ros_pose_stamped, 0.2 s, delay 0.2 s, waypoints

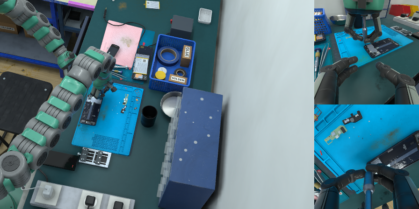R 684 191 40, 0 0 -100, -85 -53 0, 0, tips 0 -10 129, 12 6 131, -12 7 131. L 611 279 51, 47 -72 -52, -84 -54 0, 40, tips 0 29 145, 12 -28 146, -12 -28 147. Camera 455 -762 1531, 26 48 -84, 95 -29 13
right_pose: {position: {x: 0.6835, y: 0.1911, z: 0.0396}, orientation: {x: 0.875, y: -0.484, z: -0.002, w: 0.001}}
right_gripper: {position: 0.0000}
right_thumb: {thumb_x: 0.0000, thumb_y: -0.0098, thumb_z: 0.1294}
right_index: {index_x: 0.0115, index_y: 0.0060, index_z: 0.1308}
right_middle: {middle_x: -0.0115, middle_y: 0.0073, middle_z: 0.1314}
left_pose: {position: {x: 0.6109, y: 0.2793, z: 0.0512}, orientation: {x: 0.764, y: -0.417, z: 0.433, w: 0.234}}
left_gripper: {position: 0.0398}
left_thumb: {thumb_x: 0.0000, thumb_y: 0.0290, thumb_z: 0.1451}
left_index: {index_x: 0.0115, index_y: -0.0279, index_z: 0.1465}
left_middle: {middle_x: -0.0115, middle_y: -0.0279, middle_z: 0.1466}

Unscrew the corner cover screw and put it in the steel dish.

right_pose: {position: {x: 0.6836, y: 0.1901, z: 0.0385}, orientation: {x: 0.876, y: -0.482, z: -0.002, w: 0.001}}
right_gripper: {position: 0.0188}
right_thumb: {thumb_x: 0.0000, thumb_y: -0.0181, thumb_z: 0.1304}
right_index: {index_x: 0.0115, index_y: 0.0171, index_z: 0.1307}
right_middle: {middle_x: -0.0115, middle_y: 0.0176, middle_z: 0.1310}
left_pose: {position: {x: 0.6105, y: 0.2795, z: 0.0516}, orientation: {x: 0.764, y: -0.417, z: 0.433, w: 0.234}}
left_gripper: {position: 0.0394}
left_thumb: {thumb_x: 0.0000, thumb_y: 0.0291, thumb_z: 0.1451}
left_index: {index_x: 0.0115, index_y: -0.0280, index_z: 0.1464}
left_middle: {middle_x: -0.0115, middle_y: -0.0280, middle_z: 0.1465}
